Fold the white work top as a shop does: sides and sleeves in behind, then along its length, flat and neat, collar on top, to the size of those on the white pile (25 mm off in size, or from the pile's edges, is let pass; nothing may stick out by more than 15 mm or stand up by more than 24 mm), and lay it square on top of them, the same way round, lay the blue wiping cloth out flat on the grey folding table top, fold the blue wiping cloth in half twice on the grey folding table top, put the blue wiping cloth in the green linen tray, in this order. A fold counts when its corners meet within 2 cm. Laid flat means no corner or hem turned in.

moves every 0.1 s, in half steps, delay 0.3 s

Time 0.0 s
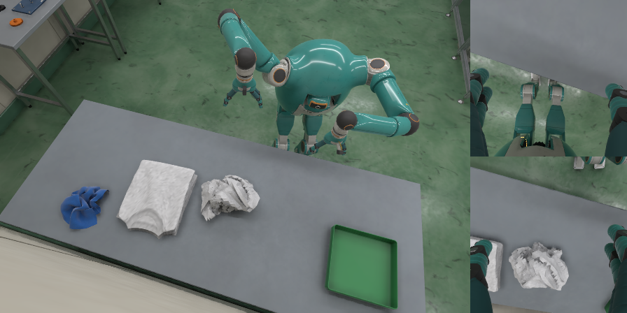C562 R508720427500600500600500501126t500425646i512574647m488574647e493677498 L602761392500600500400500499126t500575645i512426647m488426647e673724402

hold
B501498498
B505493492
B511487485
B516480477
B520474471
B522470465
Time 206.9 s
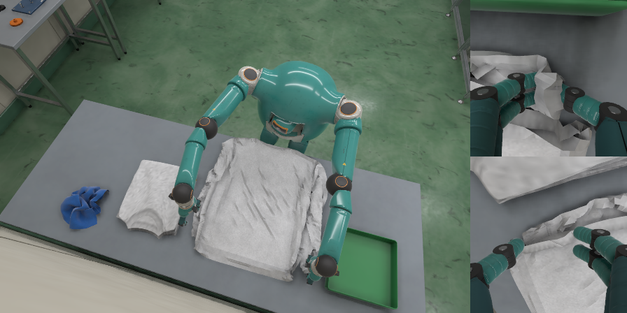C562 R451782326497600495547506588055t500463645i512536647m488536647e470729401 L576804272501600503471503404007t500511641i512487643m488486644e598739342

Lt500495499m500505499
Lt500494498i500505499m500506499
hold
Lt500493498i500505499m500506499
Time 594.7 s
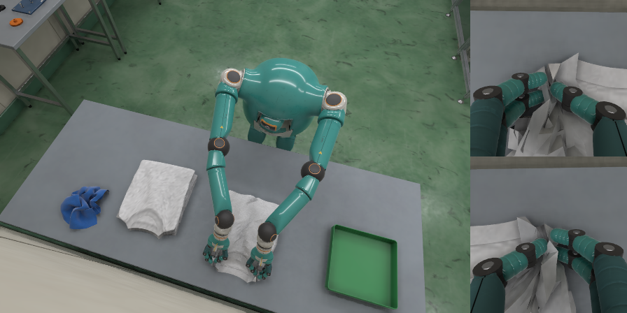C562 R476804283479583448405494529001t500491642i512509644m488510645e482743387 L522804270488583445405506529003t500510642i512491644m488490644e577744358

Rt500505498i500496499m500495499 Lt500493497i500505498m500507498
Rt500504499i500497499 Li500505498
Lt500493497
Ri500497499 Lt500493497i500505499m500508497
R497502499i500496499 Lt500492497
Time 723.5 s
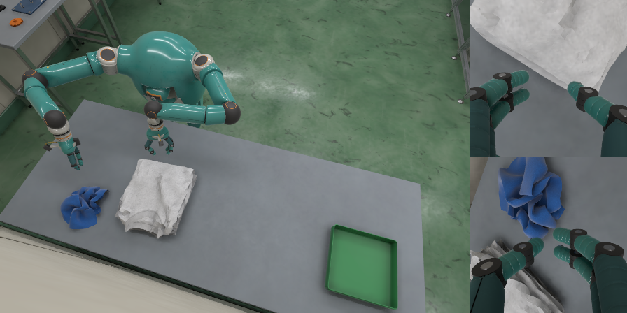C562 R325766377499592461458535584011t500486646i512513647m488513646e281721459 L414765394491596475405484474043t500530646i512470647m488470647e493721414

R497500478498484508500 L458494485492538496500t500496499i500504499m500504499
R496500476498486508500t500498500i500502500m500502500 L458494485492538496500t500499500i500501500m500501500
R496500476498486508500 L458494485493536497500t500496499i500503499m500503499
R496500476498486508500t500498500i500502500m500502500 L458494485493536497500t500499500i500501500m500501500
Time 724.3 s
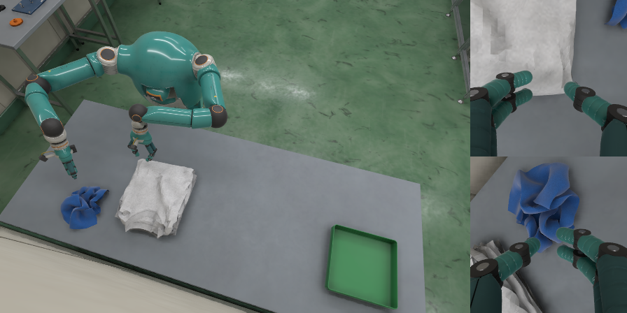C562 R323766367496592460437529572018t500482646i512517647m488517646e285723453 L396763388482595473405491529035t500526645i512474646m488474646e480721410

R509510470501482512500t500499500m500501500 L469508480491536504500
R510512469501482512500t500498500i500502500m500502500 L471510481489536505500
R512514468501482512500t500499500m500501500 L472510480490536507500
R513514465501482512500t500498500i500502500m500502500 L472510480490536507500t500499500
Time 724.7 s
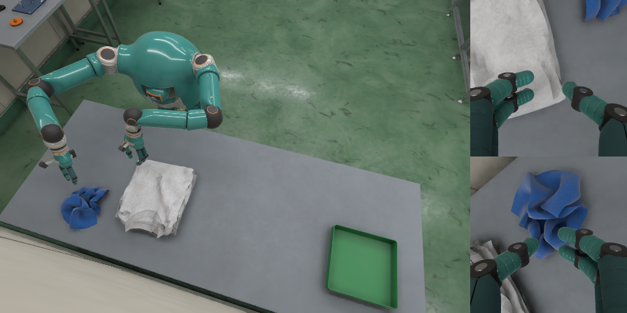C562 R324767361494591460427524564022t500480646i512519647m488519647e288723449 L387763384475593473416493554032t500524645i512476646m488476646e475721409

R513516465502482513500t500499500i500501500m500501500 L474512479490536507500t500499500
R514516467502482513500t500498500i500502500m500502500 L474514479490536507500
R515516468501482512500t500499500i500501500 L474512479490536507500t500496499i500503499m500503499
R514516467499482513500t500498500i500502500m500502500 L471512479490536507500t500499500i500502500m500502500
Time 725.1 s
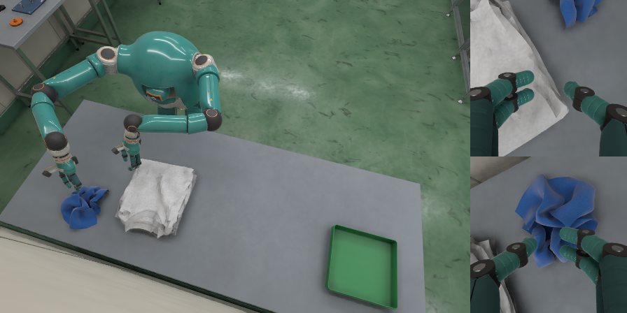C562 R326770354492591460417516554026t500478646i512521647m488521647e294725443 L381765380464590474434495575033t500525645i512476646m488476646e474725409

R513516465499482513500t500499500 L471512479490536507500t500496499i500503499m500503499
R514516467501482512500t500498500i500502500m500502500 L471514479490536507500t500500501i500500501m500500501
R512516468501482512500t500499500m500501500 L473512477490536507500t500498500i500501500m500501500
R512516468501482512500t500498500m500501500 L473512477490536507500t500501500i500499500m500499500
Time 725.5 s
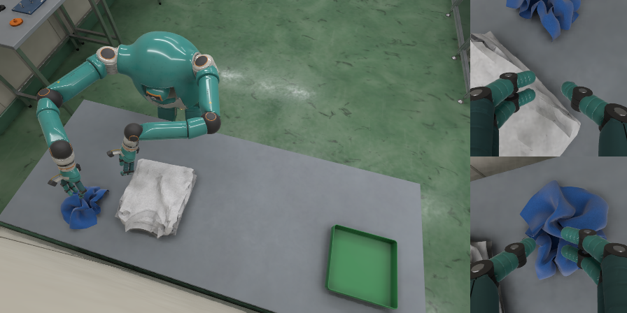C562 R329774347488590459409507542029t500476646i512522647m488522647e300726437 L375768375454586479457499590028t500523645i512478646m488478646e473729408

R514516467502482513500t500499500i500501500m500501500 L473512477490536507500t500501500i500501500m500501500
R513516465502482513500t500498500i500502500m500502500 L471512479490536507500t500500501i500499500m500499500
R511516466501480512500t500499500 L471514479490536507500t500496499i500502500m500502500
R510520469501482512500t500499500 L469520480489536505500t500499500i500499500m500499500
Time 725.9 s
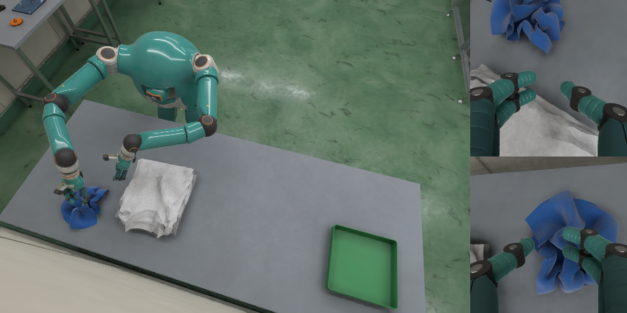C562 R332777340486590458404499529032t500475646i512524647m488524647e308728432 L369771370445583487482504598027t500522645i512478646m488478646e469734408

R511524471499486510500m500501500 L468532485491530504500t500501500i500501500m500501500
R510530472498488508500 L468544488493522504500
R507536471 L467556491497512502500
R505540472 L465564495
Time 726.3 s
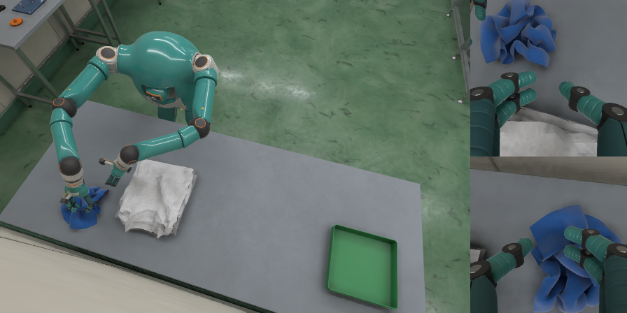C562 R334781333484589457402490516035t500473646i512526647m488525647e317730428 L362774366440580496509511599025t500521645i512478646m488478646e461738408

R504534478500500500500 L472558497
R504526485 L480544499
R502514492 L490524499
L496508501
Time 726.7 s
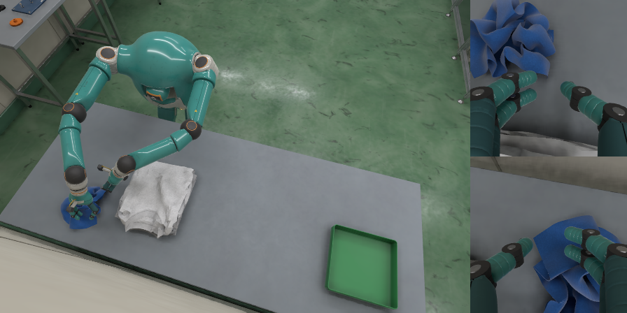C562 R336789327483588456401487512036t500473646i512526647m488526647e326734425 L355787365439579500516513598026t500522645i512479646m488479646e451744410

R500500500
hold
L500502500
R500506500 L499508498
R500514500 L498516497
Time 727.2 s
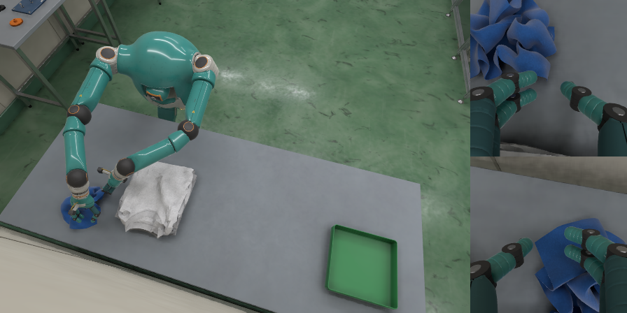C562 R336792325483588456401487512036t500473646i512526647m488526647e330736424 L353791365439579499516513598026t500522645i512479646m488479646e448747411

R499522498 L499528496
R499528498t500501500i500499500m500499500 L498536494t500501500i500499500m500499500
R502532499 L497540492
R502530499 L496538493
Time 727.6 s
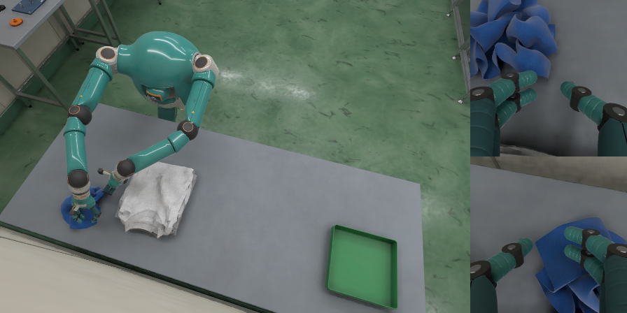C562 R336794325483588456402487512036t500473646i512526647m488526647e331737424 L353793364439579499516513598026t500522645i512479646m488479646e447747411

R500524500 L492528498498500501500
R498518501 L488516501
R500514500 L482508505
R500512500 L477504506
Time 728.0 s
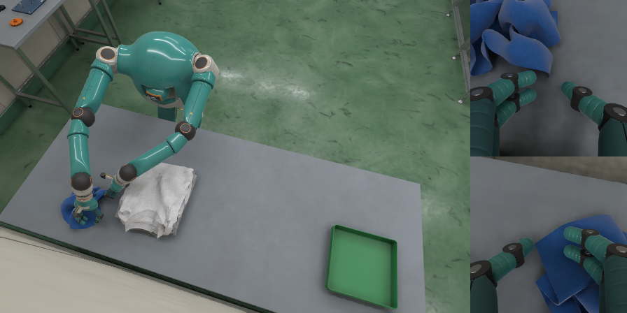C562 R336800325483588456401487512034t500474646i512525647m488525647e333740423 L352801363439579500516513598028t500523645i512478646m488478646e444751413

R500510500 L477502506
R500508500 L477500506
R500506500 L482500505
R500504500 L487500506
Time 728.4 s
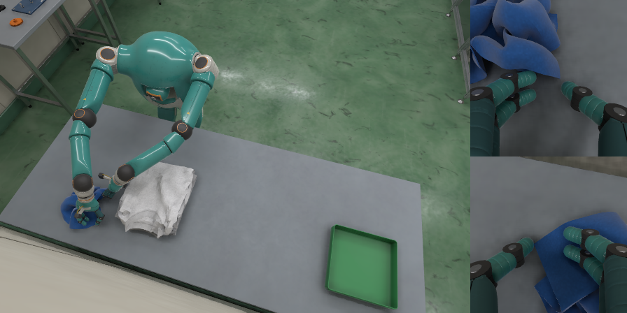C562 R336803325483588456402487512034t500474646i512525647m488525647e333742424 L348803364438579499516513598028t500523645i512478646m488478646e440752414

hold
Rt500499500
L499500498
hold
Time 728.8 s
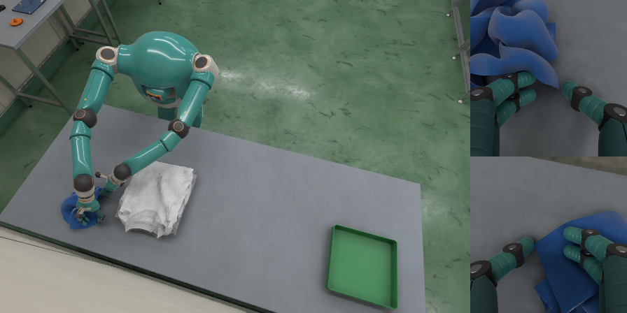C562 R336804325484588456401487512034t500474646i512525647m488525647e334742424 L344803365438579499516514598028t500523645i512478646m488478646e436751415

hold
hold
hold
R500504500501500504500 L497502502
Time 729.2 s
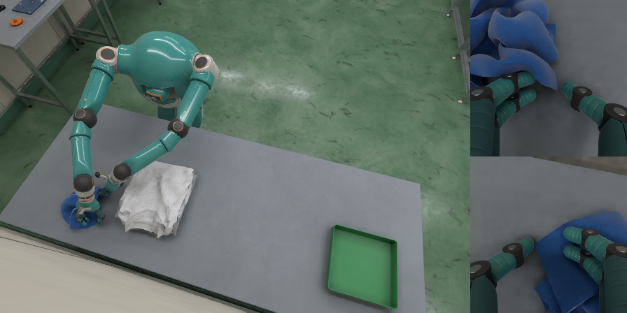C562 R336804325484588456401488512034t500474645i512525647m488525647e334743424 L344803365438579499516514598028t500523645i512478646m488478646e435751416

R500504500501500509500t500499500i500499500m500499500 L493502504
R500504500501500509500t500504499i500496499m500496499 L491502504
R498506501502500506500t500508498i500493498m500493498 L491500504
Rt500513496i500490497m500490497 L491500504t500496499i500502500m500502500
R498504501501500504500t500512497i500491498m500491498 L492500503t500497500
R501500502501500504500t500510497i500491498m500491498 L496500501t500497499
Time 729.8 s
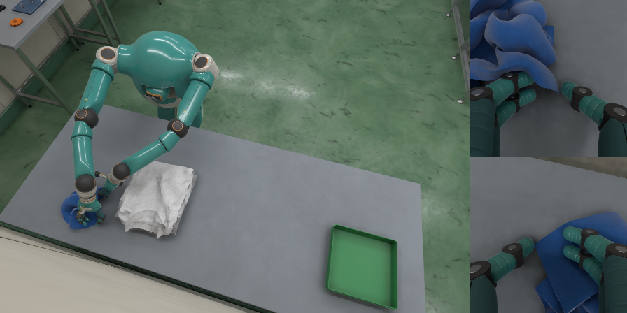C562 R337804325480588456402484512032t500475645i512524647m488524647e335742423 L343803365438579499516514598028t500523645i512478646m488478646e434751416

R503498501501500504500t500504499i500495499m500495499 L497500502t500492497i500507498m500506498
R503500501501500504500t500501501i500497500m500498500 Lt500485495i500511497m500511497
R503500501501500504500t500499502i500500501m500500501 Lt500486494i500512496m500512496
R502500499501500504500t500492504i500506503m500506503 L500500500t500490496i500509497m500509497
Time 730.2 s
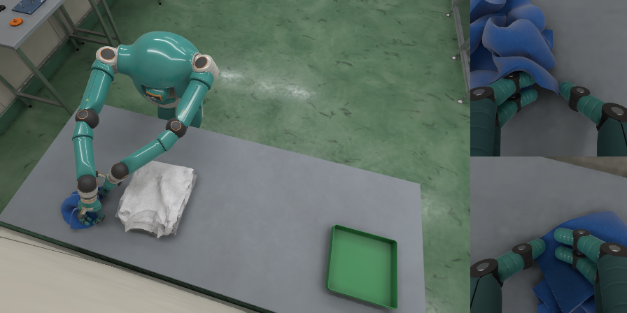C562 R336804325478587457403481512007t500489641i512513644m488513644e336743423 L342804366438579499516514598023t500520645i512480646m488480646e433751416

R502500499502500506500t500498501i500501501m500501501 Lt500494498i500507498m500507498
R503500501501500509500t500498503i500501502m500501502 Lt500496500
R504502502501500509500t500500501i500499500m500499500 Lt500496500i500505499m500503500
R501502502501500509500t500507498i500494498m500494498 Lt500495499i500506499m500503500
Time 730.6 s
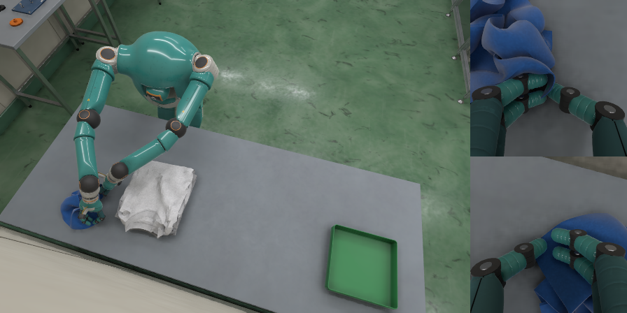C562 R337804325475587457403478512007t500488643i512512645m488513645e338743423 L341804366438579499516514598000t500505639i512491643m488491642e433751417

R503504501501500509500t500509496i500492497m500492497 Lt500495498m500504499
R503502501500500507500t500511495i500490497m500490497 Lt500494498i500507498m500505499
R502498499500500507500t500507497 Li500508497
R500498500501500509500t500494505i500503503m500504503 Lt500493497m500504499
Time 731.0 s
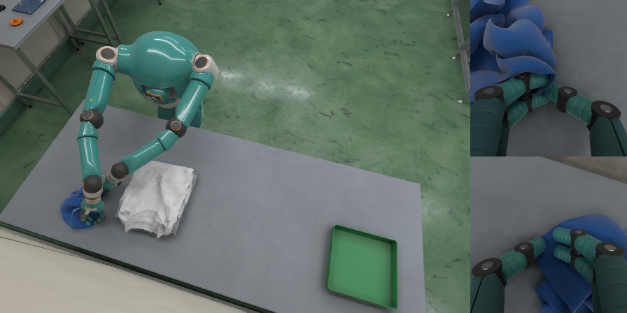C562 R337804325470585458405472511006t500489644i512512645m488512645e342743423 L341803366438579499516514598000t500504640i512492644m488495642e433751417

R503500501501500509500t500495505i500501503m500502503 Lt500493497i500509497m500505499
Rt500498503i500500502m500500502 Lt500493497
Rt500502501i500496501m500497501 Lt500493497
Rt500503501i500495500m500496500 Lt500492496i500509496m500504498
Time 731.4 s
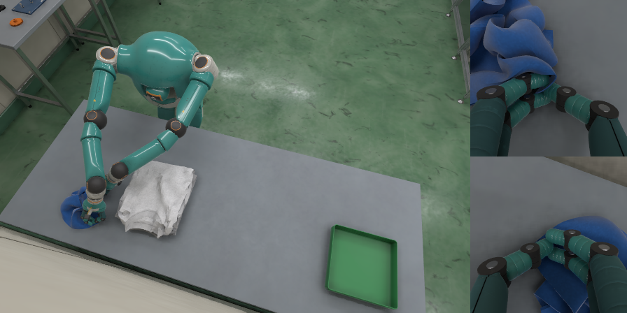C562 R337804325465584458407466511000t500495642i512506644m488506644e346743422 L341804366438579499516514598000t500503641i512493644m488497643e433751417

Rt500504501i500495500m500495500
Rt500504500i500495499m500495500 Li500509496m500505498
Rm500494499
Rt500507496i500493497m500494497
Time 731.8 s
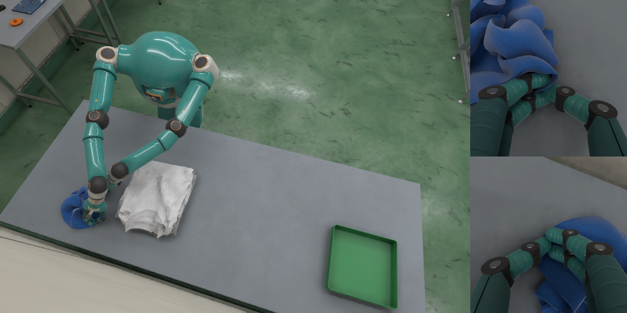C562 R337804325463583458407464511000t500494645i512505647m488506647e347744422 L341803366438579499516514598000t500502641i512493645m488498643e433751417

R502504499t500514493i500488495m500489495
Rt500518490i500484492m500486493 Li500509496
Lt500492497
hold
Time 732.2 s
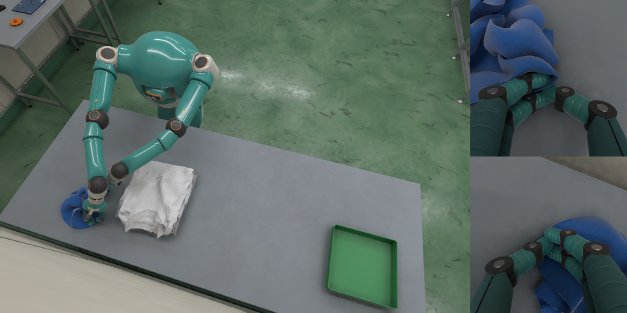C562 R337804325463583458407464511000t500497646i512503648m488504647e347743422 L341804366438579499516514598000t500502641i512494644m488498643e433751417

Li500509497
Lt500492496i500510496m500505498
Lm500506498
Li500511496
Lm500506497
Lt500491495m500506497
hold
Lm500506497
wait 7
R506496498501500497500
R509490496500500493500t500512493i500488494m500489495
R507488496499500491500t500499498i500500497m500501498
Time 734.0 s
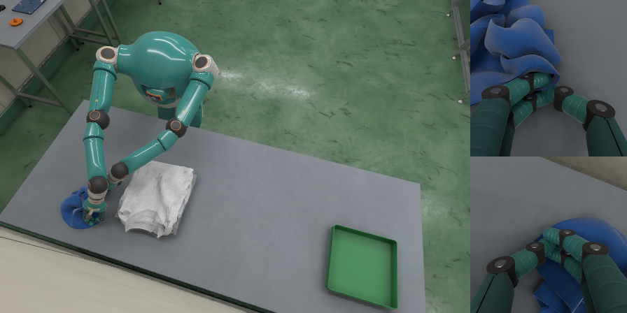C562 R337804325463583458407464511000t500499645i512502647m488503646e348744422 L341803366438579499516514598000t500501642i512495646m488499644e433751417

R502492496498500489500t500496500i500502499m500502500
R501494497498500489500t500487501i500512500m500512501
R501496497499500488500t500493501i500505500m500505501
R502496496499500488500t500488501i500511501m500511501
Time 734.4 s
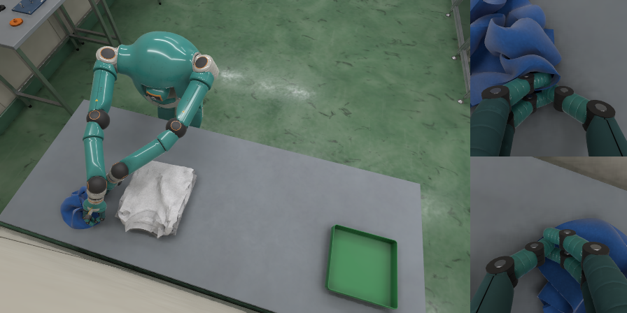C562 R339802325466584458406467511000t500497645i512503647m488503646e348742422 L341804366438579499516514598000t500501642i512495646m488499644e433751417

R503494498498500487500t500496500i500504500m500504500
R502494499498500487500t500490500i500511500m500511500
R501496497498500489500t500487500i500514500m500514500
R503500498498500494500t500488500
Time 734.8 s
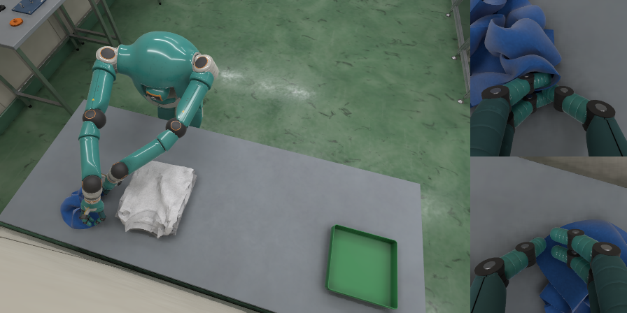C562 R339801324473586457404476511007t500487645i512511646m488511647e345741422 L341803366438579499516514598000t500501642i512495646m488499644e433751417

R502500499
hold
hold
hold
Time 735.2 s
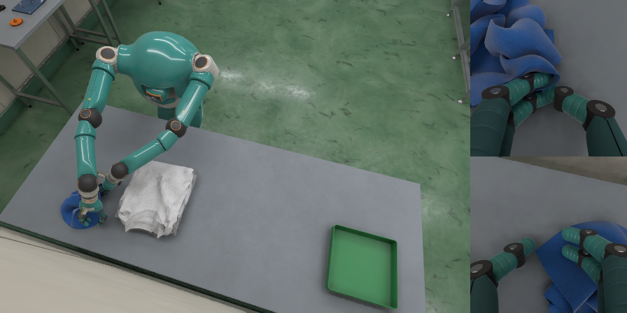C562 R340800324479588456402483512034t500474646i512525647m488525647e340741422 L341803366438579499516514598000t500501642i512495646m488499644e433751417

hold
R498500501
R498502501
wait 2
R500500500
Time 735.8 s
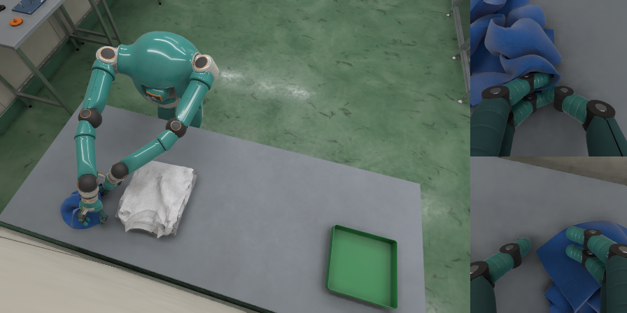C562 R340800324480588456402483512040t500471646i512528647m488528647e340741422 L341804366438579499516514598000t500501642i512495646m488499644e433751417

hold
R497500502t500501500i500499500m500499500
R493504504501500502500
R493506507502500503500t500502499i500498499m500497499
R494506506501500504500t500507499i500495499m500494499
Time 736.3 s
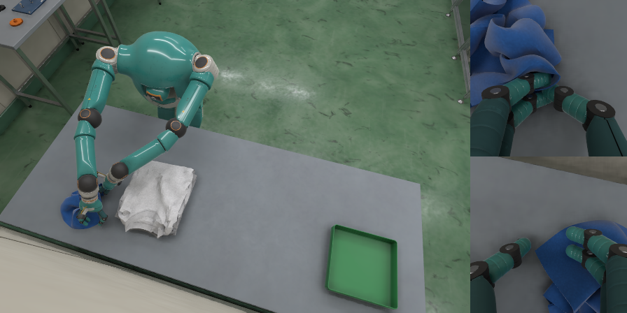C562 R340801324480588456402483512040t500471646i512528647m488528647e340741423 L341804366438579499516514598000t500501642i512495646m488499644e433751417

R493504507t500502500i500498500m500498500
R491506508499500503500t500507499i500494499m500494499
R492506506502500503500t500499500i500500501m500501500
R493508504502500503500m500501500
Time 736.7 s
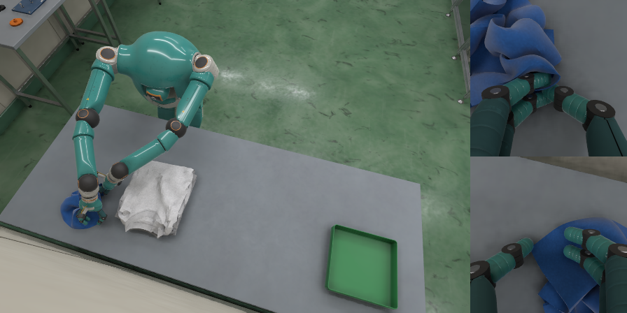C562 R338802325477587457403481512032t500475645i512525646m488524646e337741423 L341804366438579499516514598000t500501642i512495646m488499644e433751417

R495508503t500497501
R495510503499500503500t500499501
R496508501
hold
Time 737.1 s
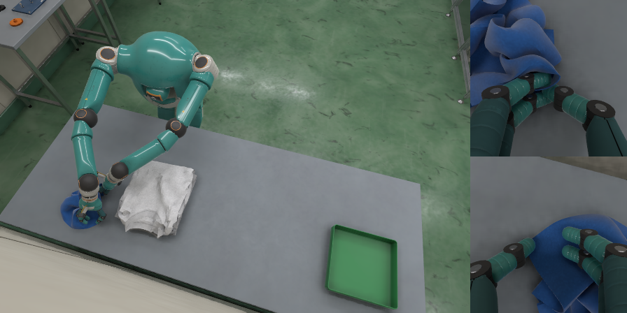C562 R337803326475587457403478512031t500476645i512524647m488523646e335742423 L341804366438579499516514598000t500501642i512495646m488499644e433751417

hold
R497508502502500499500
R497508502499500496500i500498499
R497508502500500493500i500499499m500499500
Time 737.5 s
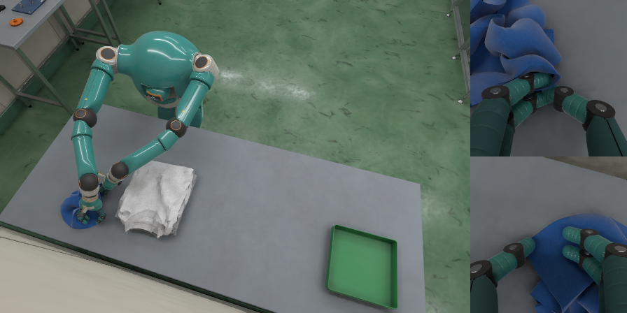C562 R336803326475587457403478512031t500476645i512524647m488524646e334742423 L342803366438579499516514598000t500501642i512495646m488499644e433751417

R494508502501500494500t500502501i500498500m500497501
Rt500504499i500497499m500498499
R495506503t500511497i500492498m500493498
R497506502502500503500t500517494i500486496m500488496
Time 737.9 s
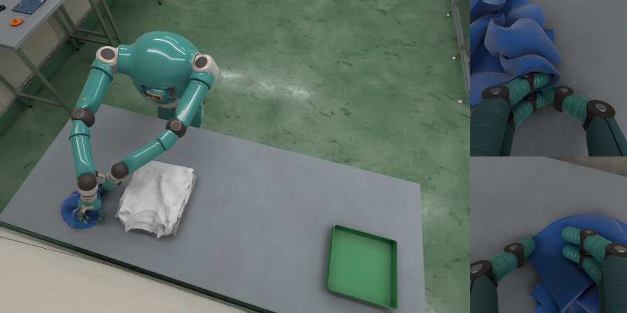C562 R336804326479587456402482512030t500476645i512523646m488523646e332742424 L341804366438579499516514598000t500501642i512495646m488499644e433751417

R498504501501500504500t500514495m500489497
R501500502500500507500t500507497
R498498501500500507500t500502500i500497500m500496500
R501498502502500506500t500502500i500496500m500496500
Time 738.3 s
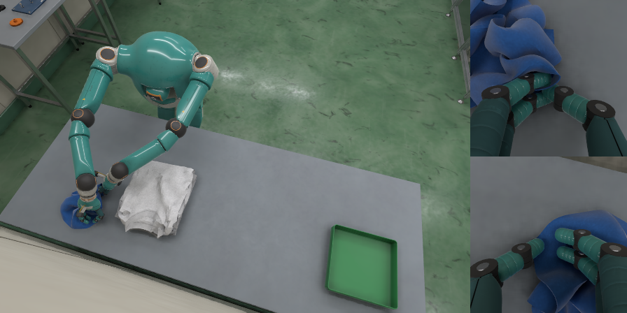C562 R335805327478588457402481512007t500489641i512513644m488514644e331742424 L341804366438579499516514598000t500501642i512495646m488499644e433751417

R498500501502500506500t500491505i500506503m500506503
R500500500501500504500t500498502i500501501m500501501
Rt500492504i500506503m500505503
Ri500504502
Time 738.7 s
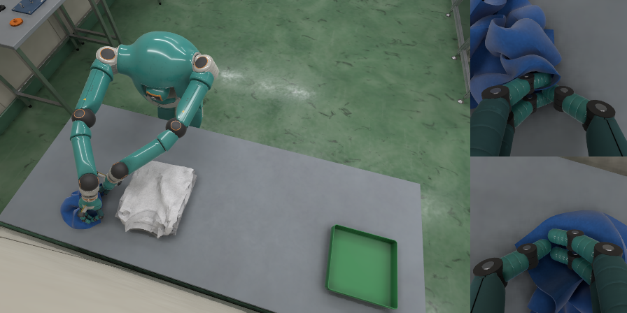C562 R335804327474587457403477511000t500494640i512507643m488509643e332742424 L341803366438579499516514598000t500501642i512495646m488499644e433751417

hold
Rt500496502
Rt500495502i500502500m500502500
R500502500499500496500t500494502
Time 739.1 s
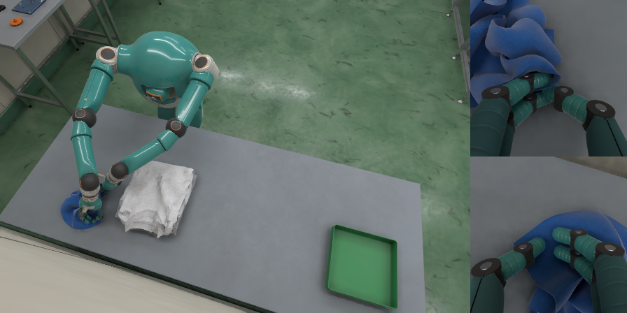C562 R335804327473586457404475512009t500487644i512513646m488514646e333742424 L341803366438579499516514598000t500501642i512495646m488499644e433751417

R500502500498500489500t500493502i500502500m500502500
R498502501498500487500t500493502i500502500
R498500501499500488500t500491501i500504500m500504500
R502500499501500490500t500491501i500504500
R503502498499500491500t500492500i500504500m500504500
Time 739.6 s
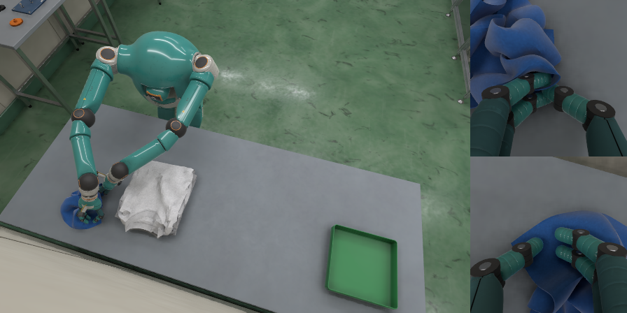C562 R335804327476587457403479512014t500484645i512515646m488516647e331742424 L341803366438579499516514598000t500501642i512495646m488499644e433751417

R503502498499500491500t500491500i500505500m500505500
R503502498498500494500t500492500i500505500m500505500
R503504498t500493500i500504500m500504500
R503506498501500502500t500496500
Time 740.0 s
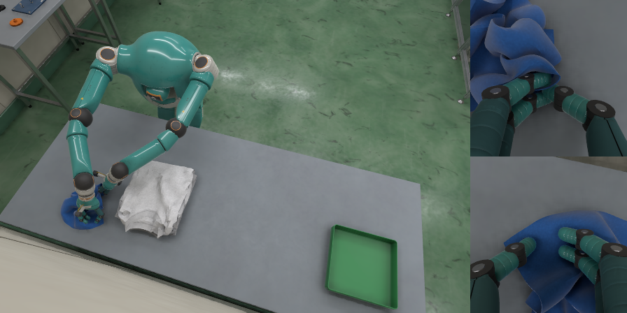C562 R335804327482588456402486512026t500476646i512519646m488519647e329742425 L341804366438579499516514598000t500501642i512495646m488499644e433751417

hold
R503506501t500502499i500497499m500497499
Rt500508498i500493498m500492498
Rt500514497i500489497m500488497
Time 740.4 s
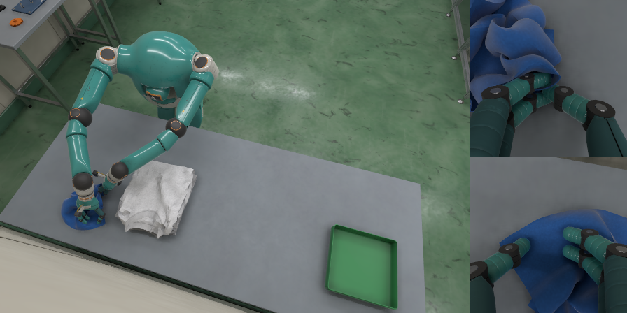C562 R336804327485588456401489512037t500470645i512524646m488524647e329742425 L341803366438579499516514598000t500501642i512495646m488499644e433751417

Rt500514496i500490497m500489497
Rt500507499i500494499m500493499
Rt500491504i500510503m500512503
Rm500517503
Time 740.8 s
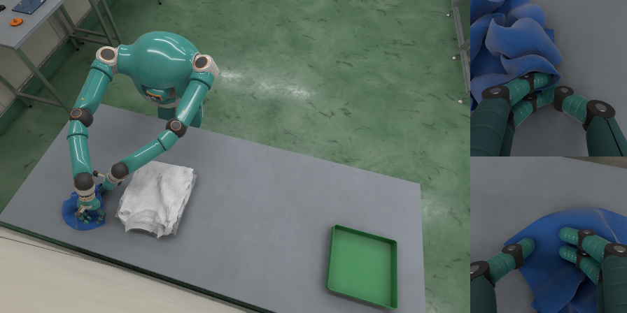C562 R336804327484588456401488512023t500478643i512518645m488518645e329742424 L341804366438579499516514598000t500501642i512495646m488499644e433751417

Rm500518503
Rt500494501m500513502
Rt500494501m500501500
Rt500497501i500499500m500495500
